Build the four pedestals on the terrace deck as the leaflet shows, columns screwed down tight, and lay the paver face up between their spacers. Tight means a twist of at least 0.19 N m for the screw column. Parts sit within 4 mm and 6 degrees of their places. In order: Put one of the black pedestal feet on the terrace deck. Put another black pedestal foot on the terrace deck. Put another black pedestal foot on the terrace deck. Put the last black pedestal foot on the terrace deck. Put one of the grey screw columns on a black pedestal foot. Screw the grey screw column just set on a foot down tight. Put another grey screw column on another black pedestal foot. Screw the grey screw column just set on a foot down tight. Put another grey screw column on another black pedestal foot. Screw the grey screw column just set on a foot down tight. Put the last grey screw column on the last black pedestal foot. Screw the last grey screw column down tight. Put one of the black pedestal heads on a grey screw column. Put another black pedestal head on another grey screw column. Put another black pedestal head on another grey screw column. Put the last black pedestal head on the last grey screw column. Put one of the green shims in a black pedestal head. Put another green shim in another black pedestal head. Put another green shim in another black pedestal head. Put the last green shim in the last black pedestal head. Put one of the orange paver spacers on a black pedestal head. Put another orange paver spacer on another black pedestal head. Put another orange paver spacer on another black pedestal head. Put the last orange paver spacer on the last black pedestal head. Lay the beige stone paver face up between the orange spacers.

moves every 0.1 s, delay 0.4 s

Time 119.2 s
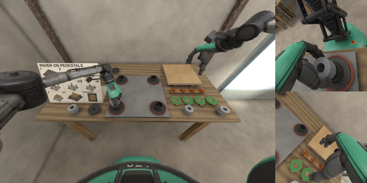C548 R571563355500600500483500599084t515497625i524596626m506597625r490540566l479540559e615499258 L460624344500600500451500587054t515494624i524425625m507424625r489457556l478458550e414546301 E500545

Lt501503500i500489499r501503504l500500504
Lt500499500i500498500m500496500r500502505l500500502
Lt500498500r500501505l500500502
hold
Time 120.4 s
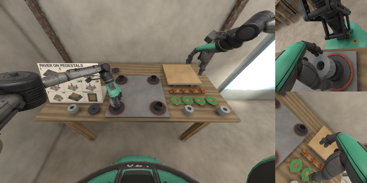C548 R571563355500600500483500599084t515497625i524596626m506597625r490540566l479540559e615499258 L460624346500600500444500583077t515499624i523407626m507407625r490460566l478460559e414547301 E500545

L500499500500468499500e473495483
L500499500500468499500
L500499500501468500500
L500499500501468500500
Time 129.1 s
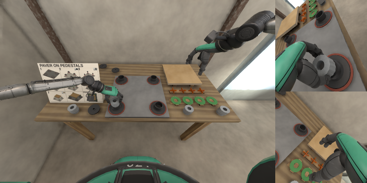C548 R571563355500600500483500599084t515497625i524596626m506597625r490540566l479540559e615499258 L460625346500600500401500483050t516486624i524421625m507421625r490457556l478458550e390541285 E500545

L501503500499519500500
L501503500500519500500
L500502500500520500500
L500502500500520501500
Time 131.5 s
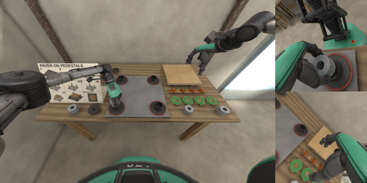C548 R571564355500600500483500599084t515497625i524596626m506597625r490540566l479540559e615499258 L460625346500600500451500587050t515486624i524421625m507421625r490457556l478458550e416547302 E500545

L500498499t500507500i500493500m500493500r500502502l500501502
Lt499511500i500488500m500488500r500501504l500501503
L500498500i500491500m500491500r500502507l501502506
Lt500504500i500496500l500500504
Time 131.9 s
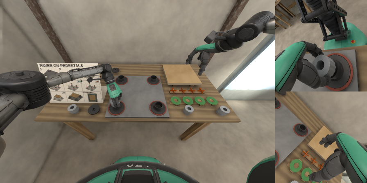C548 R571564355500600500483500599084t515497625i524596626m506597625r490540566l479540559e615499258 L460625346500600500451500587055t516489624i524419625m507418625r490457556l478458550e416547302 E500545

Lr500500503l500500502
Lr500500502l500500502
Lr500500502
L500499500500499500500
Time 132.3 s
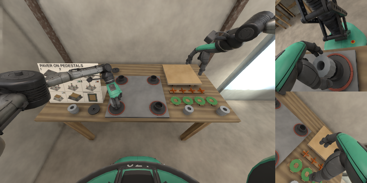C548 R571564355500600500483500599084t515497625i524596626m506597625r490540566l479540559e615499258 L460625346500600500451500587076t515499625i524407625m507408625r490459561l478460555e416547302 E500545

L500499500500495500500r500500502l501500502
L500500499500490500500
L499500499500483500500r500501501
L499500500500477500500l500501501
L499500500500472500500e475497488
L500500500500469499500
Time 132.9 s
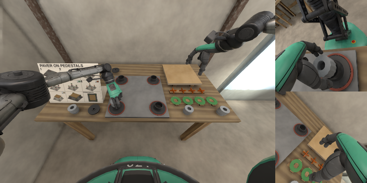C548 R571564355500600500483500599084t515497625i524596626m506597625r490540566l479540559e615499258 L460624346500600500448500586076t515499625i524408625m507408625r490459565l478460558e415546301 E500545

L500500500500468499500
L499499500501468500500e473494482
L499499499501468500500
L500499499500468499500
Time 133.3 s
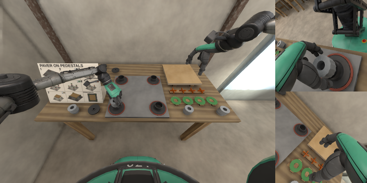C548 R571563355500600500483500599084t515497625i524596626m506597625r490540566l479540559e615499258 L460624346499600500424500565076t515499625i524408625m507408625r490460566l479461560e407546298 E500545

L500500500500468499500
L500500500500468500500e483489486
L500500499500468500500
L499500499500469500500
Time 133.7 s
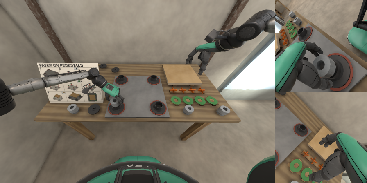C548 R571563355500600500483500599084t515497625i524596626m506597625r490540566l479540559e615499257 L460624346499600500403499523076t515499625i524408625m507408625r490460566l478461560e396544290 E500545

L499500500501471500500
L500499500501472500500
L501499499500473500500
L501500499499474499500e495505493
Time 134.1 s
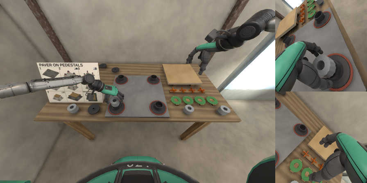C548 R571563355500600500483500599084t515497625i524596626m506597625r490540566l479540559e615499257 L460624345499600500403499476076t515499625i524408625m507408625r490460566l478461560e389539284 E500545

L501500500500473500500
L499500500500470500500
L499499501501468500500
L500499501501467500500
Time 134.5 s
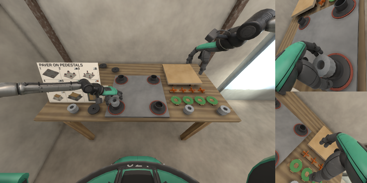C548 R571563355500600500483500599084t515497625i524596626m506597625r490540566l479540559e615499257 L460624345499600500421500439076t515499625i524408625m507408625r490460566l478461560e387533283 E500545

L501499501501467500500
L501500501500468501500
L500500501500468501500
L500500500500468500500
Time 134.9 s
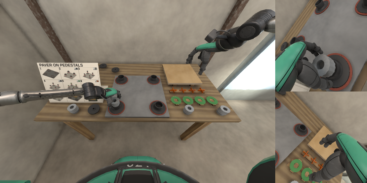C548 R571563355500600500483500599084t515497625i524596626m506597625r490540566l479540559e615499257 L460624345500600499453500412076t515499625i524408625m507408625r490460566l478461560e385540279 E500545

L500501500500468500500e518510516
L500501500499468501500
L501500500499468501500
L501500499499468501500
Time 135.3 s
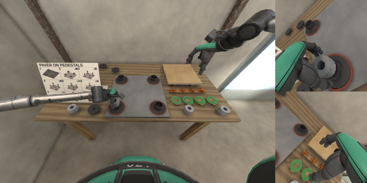C548 R571563355500600500483500599084t515497625i524596626m506597625r490540566l479540559e615499257 L460624346500600500499500400076t515499625i524408625m507408625r490460566l478461560e388547282 E500545

L501500499500470501500e523506515
L500500499500473501500
L500500500499478500500
L500501500499485500500
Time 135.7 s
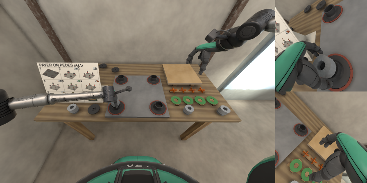C548 R571563355500600500483500599084t515497625i524596626m506597625r490540566l479540559e615499257 L460624346501600500545500411076t515499625i524408625m507408625r490460566l478461560e396551288 E500545

L500500500500491501500e508501505
hold
hold
hold
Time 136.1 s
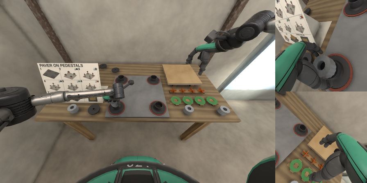C548 R571563355500600500483500599084t515497625i524596626m506597625r490540566l479540559e615499258 L460624346500600500576500435076t515499625i524408625m507408625r490460566l478461560e405555293 E500545

Lt500496500i500505500m500505500
hold
Lt499496500i500505500m500505500
Lt499496500i500505500m500505500
Lt500496500i500505500m500505500
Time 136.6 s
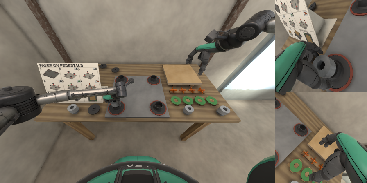C548 R571563355500600500483500599084t515497625i524596626m506597625r490540566l479540559e615499258 L460624346499600500581501442076t515499625i524408625m507408625r490460566l478461560e407555294 E500545

Lt500496500i500505500m500505500
Lt500496500i500505500m500505500
Lt500496500i500505500m500505500
Lt500496500i500505500m500505500
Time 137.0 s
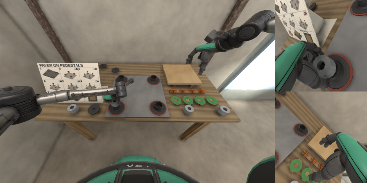C548 R571563355500600500483500599084t515497625i524596626m506597625r490540566l479540559e615499257 L460624346499600500581501441065t515494625i524414625m507414625r490460566l478461560e407555294 E500545

Lt500496500i500501500m499500500
Lt501489499i499505499m500505499r500500499l500500499
Lt501476496i499511498m500511497r500500497l501500497
Lt502467492i498517497m500517495
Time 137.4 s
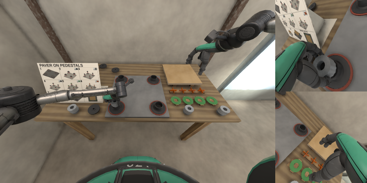C548 R571563355500600500483500599084t515497625i524596626m506597625r490540566l479540559e615499257 L460624346499600500581501441054t515490625i524420625m507420625r490460566l478461560e407555294 E500545

Lt502468493r500500497l501499497
Lt502467492i498519497m499518495r500500497l501499497
L500500500500501499500
L500500500500504500500r500500497l500500498
L500501500500508500500
L501502500500512500500t502466492r500499497l500500498
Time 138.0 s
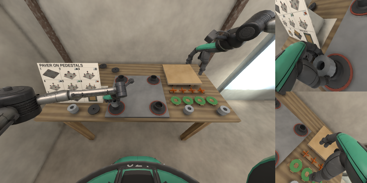C548 R571563355500600500483500599084t515497625i524596626m506597625r490540566l479540559e615499257 L460624346499600500581501441050t515487624i524422625m507421625r490460563l479461557e407555294 E500545

L500502499499515500500
L500502499499517500500
L500502499500519500500r500499499l500499499
L500502499500520500500e486492493
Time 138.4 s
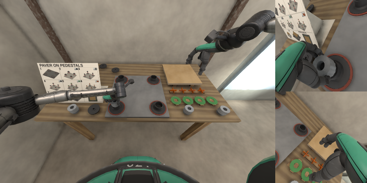C548 R571563355500600500483500599084t515497625i524596626m506597625r490540566l479540559e615499258 L460624346500600500577501437050t515487624i523422625m506422625r490460559l479460554e405555294 E500545

L500502499500520500500
L500502499500519500500r500499499l500499499
L500502499499519500500
L500502499499520500500
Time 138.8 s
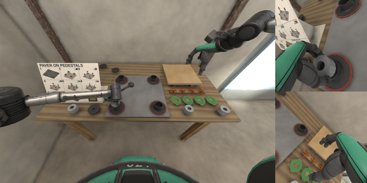C548 R571563355500600500483500599084t515497625i524596626m506597625r490540566l479540559e615499258 L460624346500600500560500420050t515487624i523422625m506422625r490459557l479460552e401553291 E500545

L500501499500520499500
L500502499500519499500e488491491
L500502499500519500500
L500502499500520500500
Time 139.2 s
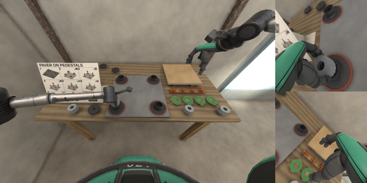C548 R571563355500600500483500599084t515497625i524596626m506597625r490540566l479540559e615499257 L460624346499600500536500407050t515487624i523422625m506422625r490458556l478459551e395549288 E500545

L499502499499520500500
L499502499499519500500
L499502499500519500500
L499502499500519500500
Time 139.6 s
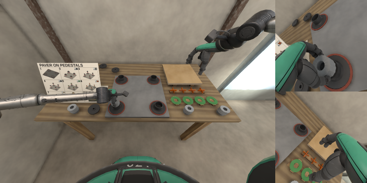C548 R571563355500600500483500599084t515497625i524596626m506597625r490540566l479540559e615499258 L460624346500600500508500400050t515487624i523422625m506422625r490458556l478458551e390546284 E500545

L499502499500519500500
L499502500500520500500t501466492r499499499e497490498
L498502500499520500500
L498502499499519500500
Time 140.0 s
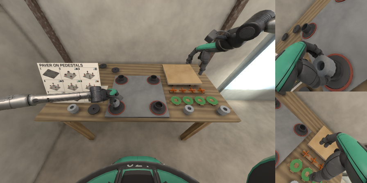C548 R571563355500600500483500599084t515497625i524596626m506597625r490540566l479540559e615499258 L460625346500600500479500402050t515487624i523422625m506422625r490458556l478458551e387544281 E500545

L499502499500519500500
L499502499500519500500
L499503499499519500500
L499503499499519500500
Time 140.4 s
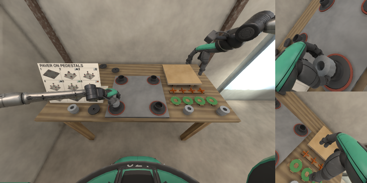C548 R571563355500600500483500599084t515497625i524596626m506597625r490540566l479540559e615499258 L460625346500600500452500412050t515487624i523422625m506422625r490457556l478458551e385541280 E500545

L499503499500520500500
L499503500500520500500
L499503500499519500500
L499502500499519500500
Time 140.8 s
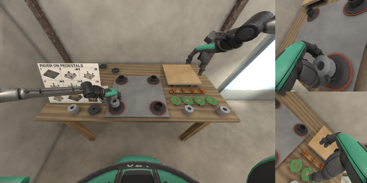C548 R571564355500600500483500599084t515497625i524596626m506597625r490540566l479540559e615499258 L460625346500600500430500429050t514487624i523422625m506422625r489457556l478458551e386536282 E500545

L499502500500520500500
L499503500500520500500
L500502500500519500500
L500502500499519500500
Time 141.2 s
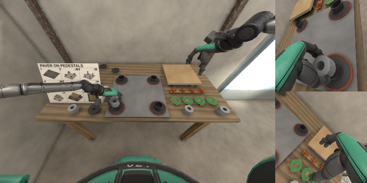C548 R571564355500600500483500599084t515497625i524596626m506597625r490540566l479540559e615499258 L460625346500600500413500451050t514487624i524422625m506422625r489457556l478458551e387536283 E500545

L499502500499520500500e510506510
L499502500500520500500
L500502500500520501500
L500502500500519501500
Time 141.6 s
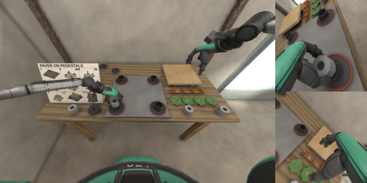C548 R571563355500600500483500599084t515497625i524596626m506597625r490540566l479540559e615499258 L460625346500600501403501477050t514487624i524423625m506422625r489457556l478458551e389541284 E500545

L500502500500519500500
L499502500499520500500
L500502500499520500500
L500502500500519501500e516501512
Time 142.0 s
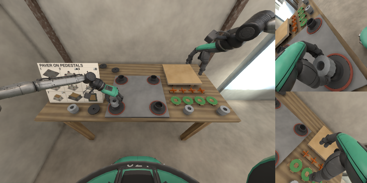C548 R571563355500600500483500599084t515497625i524596626m506597625r490540566l479540559e615499258 L460625346500600500400500506050t514487624i524423625m506422625r489457556l478458551e393543288 E500545

L500502500500519501500
L500502500500520500500
L500502500500520500500
L500502500500520501500
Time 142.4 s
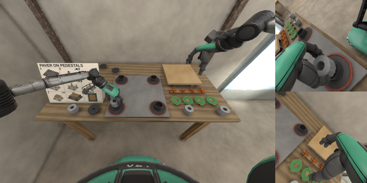C548 R571563355500600500483500599084t515497625i524596626m506597625r490540566l479540559e615499258 L460625346501600500406501533050t514487624i524423625m506422625r489457556l478458551e398545292 E500545

L500502500500520501500
L500502500499519500500
L500502500499518500500e518500510
L501502500500517501500
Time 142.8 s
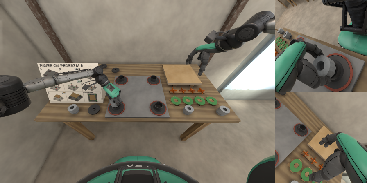C548 R571563355500600500483500599084t515497625i524596626m506597625r490540566l479540559e615499258 L460625346501600500419500558050t515487624i524423625m506422625r489457556l478458551e405546296 E500545

L501502500500514501500
L500502500500510500500
L500502500500506500500
hold
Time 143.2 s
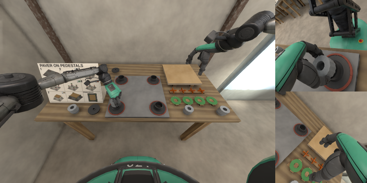C548 R571563355500600500483500599084t515497625i524596626m506597625r490540566l479540559e615499258 L460625346501600500438501578049t515487624i524423625m506422625r489457556l478458551e412547300 E500545

hold
Lt500474495i499513498m501513497
Lt500491499i500505499m500504499
L501502500500501500500t500501500i500499500m500499500
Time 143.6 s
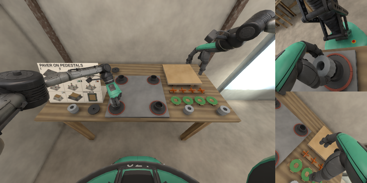C548 R571563355500600500483500599084t515497625i524596626m506597625r490540566l479540559e615499258 L460625346501600500450500587049t515487624i524423625m506422625r489457556l478458551e415546302 E500545

Lt500501500
Lt500501500i499498500m500498500
L500501500t500501500i500498500m500498500
Lt500505500i500494500m500494500r500501501l500501501
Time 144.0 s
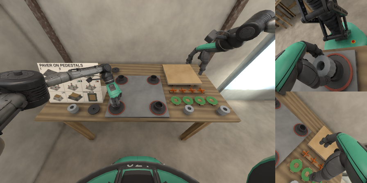C548 R571563355500600500483500599084t515497625i524596626m506597625r490540566l479540559e615499258 L460625345500600500451500587051t515488624i524422625m506421625r489457556l478458551e416546302 E500545

Lt500510500i500490500m500490500r500501502
Li500489500m500490500r500502506l501502505
Lt500505500i500493500r500501504l501501504
Lt500501500
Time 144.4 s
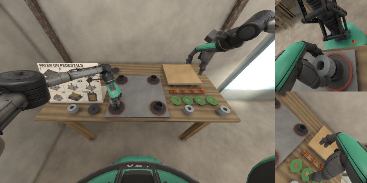C548 R571563355500600500483500599084t515497625i524596626m506597625r490540566l479540559e615499257 L460625345500600500451500587056t515490624i524419625m506419625r489457556l478458551e416547302 E500545

Lr500500502l501500504
hold
Lr500500502l500501503
Lr500500502
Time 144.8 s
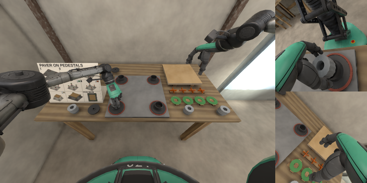C548 R571563355500600500483500599084t515497625i524596626m506597625r490540566l479540559e615499258 L460625345500600500451500587076t515499624i524408626m506408625r490459561l478460555e416547302 E500545

L500499500r500500502l500500501
L500498500r500500502
L500497500r500500502
L500497500
hold
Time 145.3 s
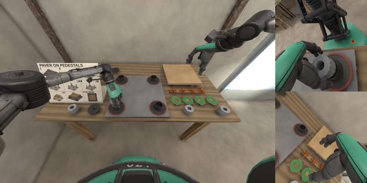C548 R571563355500600500483500599084t515497625i524596626m506597625r490540566l479540559e615499257 L460625345500600500451500587076t515499624i524408626m506408625r490459564l478461559e416547302 E500545

hold
hold
L500500500500496500500
L500500500500491500500
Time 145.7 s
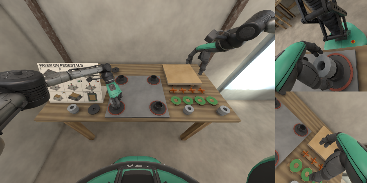C548 R571563355500600500483500599084t515497625i524596626m506597625r490540566l479540559e615499257 L460624345500600500451500587076t515499624i524408626m506408625r490460566l479461560e416546302 E500545

L500500499500484500500
L499500499500478500500e481497492
L499500499500473500500
L500499500500470500500
L500500499500469500500
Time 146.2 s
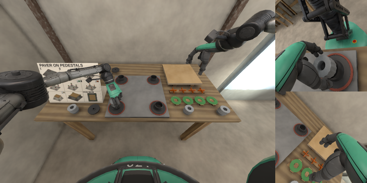C548 R571563355500600500483500599084t515497625i524596626m506597625r490540566l479540559e615499257 L460625345500600500446500584076t515499624i524408626m506408625r490460566l479461560e414546301 E500545

L500499500500468499500
L499500500501468499500e475493482
L499500500501468500500
L500499500500468500500
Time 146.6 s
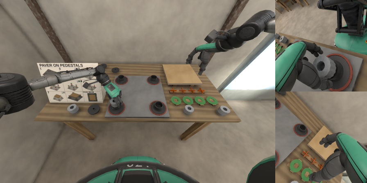C548 R571563355500600500483500599084t515497625i524596626m506597625r490540566l479540559e615499257 L460625345500600500419500558076t515499624i524408626m506408625r490460566l479461560e405545296 E500545

L500500500500469499500
L500500500500469499500e485489487
L500500499500469500500
L500500500500470500500
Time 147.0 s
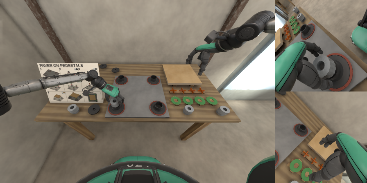C548 R571563355500600500483500599084t515497625i524596626m506597625r490540566l479540559e615499258 L460625346499600500401499514076t515499624i524408626m506408625r490460566l479461560e395543289 E500545

L500500500500472500500
L500500499500474500500
L501500498500475500500e496498495
L501500499500475500500e493515490
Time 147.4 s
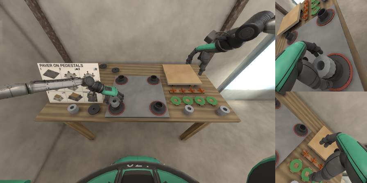C548 R571563355500600500483500599084t515497625i524596626m506597625r490540566l479540559e615499258 L460625346500600500405500469076t515499624i524408626m506408625r490460566l479461560e388539284 E500545

L499500500500471500500
L499500501500469500500
L500498502501468500500
L500499501501467501500
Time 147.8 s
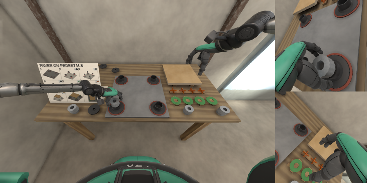C548 R571564355500600500483500599084t515497625i524596626m506597625r490540566l479540559e615499258 L460625345500600500424500435076t515499624i524408626m506408625r490460566l479461560e387534283 E500545

L500499501501467501500
L500500501500468500500e512510511
L500500500500468500500
L500500500500468501500
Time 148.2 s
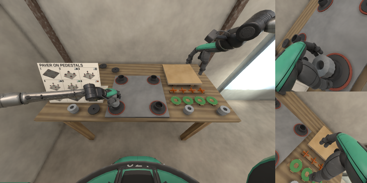C548 R571563355500600500483500599084t515497625i524596626m506597625r490540566l479540559e615499257 L460625345500600499459500409076t515499624i524408626m506408625r490460566l479461560e385542279 E500545

L500500499499468501500
L500500500499468501500e521510517
L500500500500468501500
L501500500500468501500
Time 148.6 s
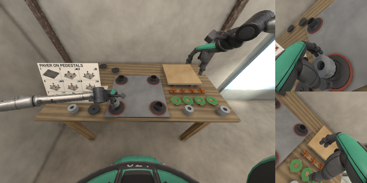C548 R571563355500600500483500599084t515497625i524596626m506597625r490540566l479540559e615499258 L460625346501600500505500400076t515499624i524408626m506408625r490460566l479461560e389547283 E500545

L501500499499471500500e522507515
L500500499499475500500
L500500500499482501500
L500500500499488501500e511501506
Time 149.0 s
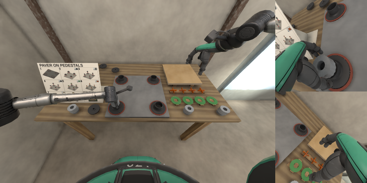C548 R571563355500600500483500599084t515497625i524596626m506597625r490540566l479540559e615499258 L460624346500600501550500414076t515499624i524408626m506408625r490460566l479461560e398552289 E500545

hold
L500500500500498500500
hold
hold
